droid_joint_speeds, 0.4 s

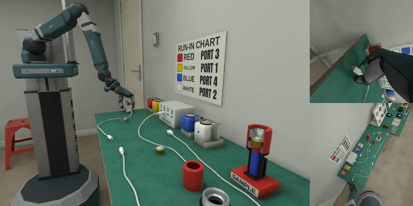R joints -64 55 112 -30 -38, 306 494 821, 42 2 -91, -6 100 0, 17, tips 15 24 124, 15 70 125, 6 43 74. Torso joints 707. Base. Camera 1272 363 1060, -94 28 -21, 29 96 -1

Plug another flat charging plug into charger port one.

[0.00, 0.01, 0.00, 0.00, 0.00, 0.86, 0.000, 0.010, 0.000, 0.000, -0.006, 0.000, 0.000, 0.000, 0.000, 0.000, 0.000, 0.000, 0.000]
